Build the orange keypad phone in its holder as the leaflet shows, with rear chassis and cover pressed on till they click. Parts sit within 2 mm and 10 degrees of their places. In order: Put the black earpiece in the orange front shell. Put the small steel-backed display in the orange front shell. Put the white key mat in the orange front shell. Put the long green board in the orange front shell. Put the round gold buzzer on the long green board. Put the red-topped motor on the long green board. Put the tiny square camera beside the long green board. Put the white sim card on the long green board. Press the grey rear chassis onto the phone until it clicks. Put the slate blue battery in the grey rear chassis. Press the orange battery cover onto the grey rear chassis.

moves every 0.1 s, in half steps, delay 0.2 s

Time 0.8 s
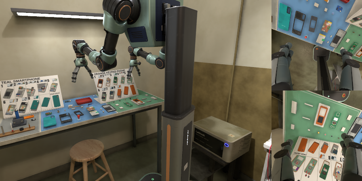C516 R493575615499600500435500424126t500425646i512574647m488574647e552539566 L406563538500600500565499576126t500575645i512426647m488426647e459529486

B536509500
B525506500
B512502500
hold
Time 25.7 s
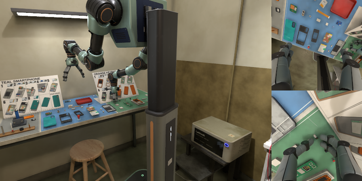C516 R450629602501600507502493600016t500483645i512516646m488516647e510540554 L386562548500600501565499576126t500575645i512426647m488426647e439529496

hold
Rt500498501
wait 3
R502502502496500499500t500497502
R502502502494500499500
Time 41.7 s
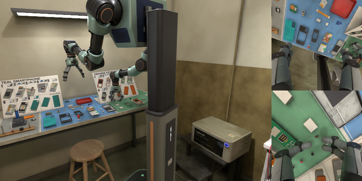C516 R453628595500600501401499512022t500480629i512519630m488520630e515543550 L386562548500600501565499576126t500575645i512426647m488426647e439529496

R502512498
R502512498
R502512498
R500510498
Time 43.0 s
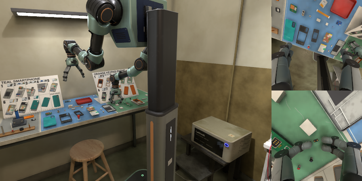C516 R452633595499600501401499512022t500480629i512519630m488518630e513542552 L386562548501600501565499576126t500575645i512426647m488426647e439529496

hold
Rm500502502
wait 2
Rt500505500i500495500m500496501
hold
Ri500495500m500495500
R504502497t500503500i500495500m500495500
Rt500503500i500495500m500495500
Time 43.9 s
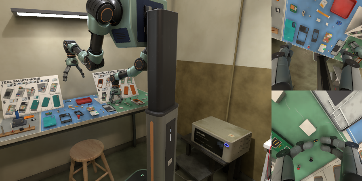C516 R452633595499600501401499512014t500484629i512515630m488516631e513542552 L386562548501600501565499576126t500575645i512426647m488426647e438529496

Rt500503500i500495500m500495500
Rt500504500i500495500m500495500
Rt500504500i500495500m500495500
Rt500504500i500495500m500495500
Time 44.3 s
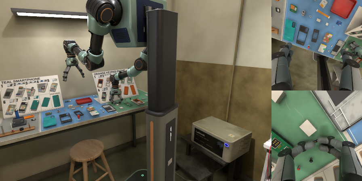C516 R452633595499600501401499512006t500487630i512510631m488511631e513542552 L386562548500600501565499576126t500575645i512426647m488426647e438529496

Rt500504500m500494500
Rt500504500m500495499
Rt500501499m500498498
Rt500502498i500497499m500496498
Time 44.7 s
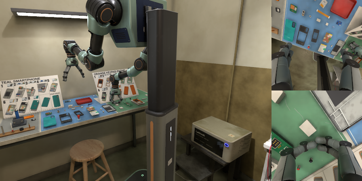C516 R452633595499600501401499512000t500492630i512505631m488508632e513542552 L386562548501600501565499576126t500575645i512426647m488426647e439529496

Rt500502498
hold
Rt500502499i500498499
hold
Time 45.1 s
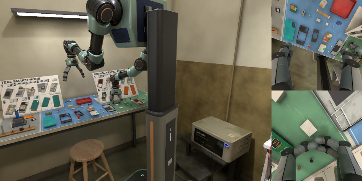C516 R452634595499600501401499512000t500493629i512503630m488504630e513542552 L386562548501600501565499576126t500575645i512426647m488426647e439529496

hold
Rt500502499
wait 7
R502494500
R504490499
R504490497
R504490497m500499499
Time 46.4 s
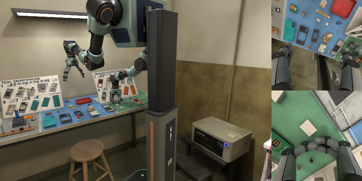C516 R452633595499600501401499512000t500494629i512503630m488504630e513542552 L386562548501600501565499576126t500575645i512426647m488426647e439529496

R501490496
R502490498
R502492498
hold
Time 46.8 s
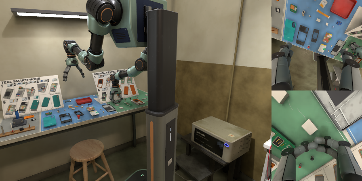C516 R452632595499600501401499512000t500494629i512503630m488504630e514542551 L386562548501600501565499576126t500575645i512426647m488426647e439529496

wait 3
Rt500500499i500500499m500501500
Rt500494501i500508500m500507501
Rt500487502i500511500m500514501
Rt500485503i500516501m500516501
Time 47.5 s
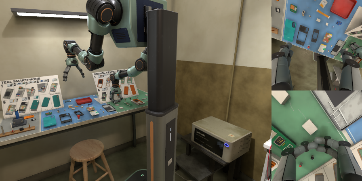C516 R452631595499600501401499512000t500494629i512503630m488504630e514543550 L386562548501600501565499576126t500575645i512426647m488426647e439529496

Rt500489502i500513501
Rt500494500
Rt500498499
hold
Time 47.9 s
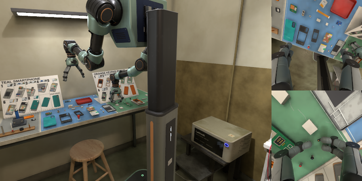C516 R452631595499600501401499512023t500479631i512519631m488520631e514543550 L386562548501600501565499576126t500575645i512426647m488426647e439529496

Rt500500499
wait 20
R500498498500492500500t500505500i500495500m500495500
R498496498500484500500
R498496498500478500500i500495500m500495500
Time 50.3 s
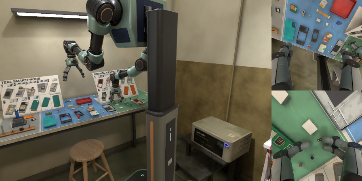C516 R452631595499600501401499511026t500478629i512521631m488521631e514543550 L386562548501600501565499576126t500575645i512426647m488426647e439529496

R499498496500472500500t500503500i500496500m500496500
R499500496500470500500t500499499i500499499m500499499
R499502496502468500500t500501499i500497499m500497499
R497500496502468500500t500499500i500499500m500499500
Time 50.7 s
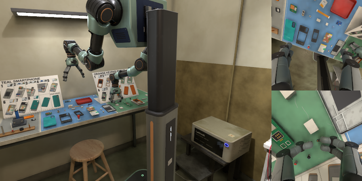C516 R452631594499600501400499494015t500483629i512515631m488515631e513542550 L386562548501600501565499576126t500575645i512426647m488426647e439529496

R497500494500470500500t500501500i500498500m500498500
R497498496500474500500t500502501i500500501m500500501
R497498496500476500500i500501500
R497496496500482500500i500501500m500501500
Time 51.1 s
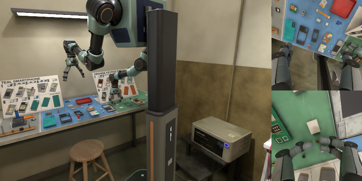C516 R451631593499600501403500475014t500483629i512514630m488514630e513542550 L386562548500600501565499576126t500575645i512426647m488426647e439529496

R499496496500488500500
hold
R502498498500498500500
hold
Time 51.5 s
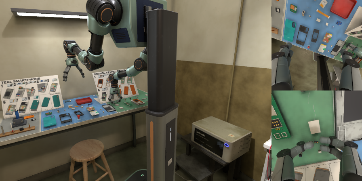C516 R450631593499600501408500462013t500485630i512515631m488514631e512542550 L386562548501600501565499576126t500575645i512426647m488426647e439529496

R502498500
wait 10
R502504498
R502508498
R502510498
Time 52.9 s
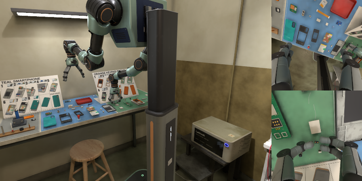C516 R450631593499600501408500461013t500485630i512515631m488515631e512542550 L386562548501600501565499576126t500575645i512426647m488426647e439529496

R502508500
R502506500
hold
hold
